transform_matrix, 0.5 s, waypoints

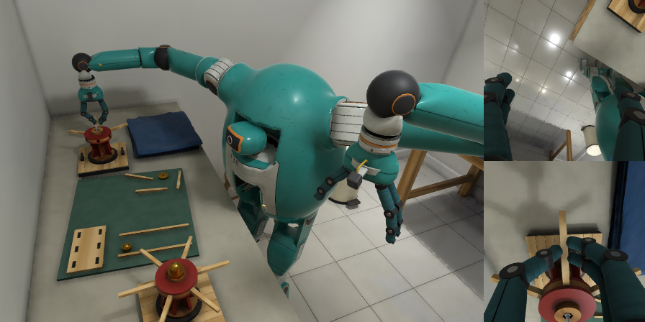R 233 -717 133, -2 1 -100, -88 47 2, 4, tips 0 -11 145, 12 10 147, -12 11 146. L 271 368 367, 0 0 -100, 0 -100 0, 126, tips 0 75 145, 12 -74 147, -12 -74 147. Base. Camera 769 502 792, -63 -53 -57, -66 75 4
right matrix: -0.470 -0.883 -0.018 0.233 -0.883 0.470 0.012 -0.717 -0.002 0.022 -1.000 0.133; gripper: 0.004; thumb: 0.000 -0.011 0.145; index: 0.012 0.010 0.147; middle: -0.012 0.011 0.146
left matrix: 1.000 0.001 0.001 0.271 0.001 -1.000 -0.001 0.368 0.001 0.001 -1.000 0.367; gripper: 0.126; thumb: 0.000 0.075 0.145; index: 0.012 -0.074 0.147; middle: -0.012 -0.074 0.147
base: 0.000 0.000 0.000

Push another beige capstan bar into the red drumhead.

right matrix: -0.472 -0.882 -0.011 0.242 -0.882 0.471 0.010 -0.698 -0.003 0.015 -1.000 0.132; gripper: 0.000; thumb: 0.000 0.000 0.141; index: 0.012 0.001 0.143; middle: -0.012 0.001 0.143
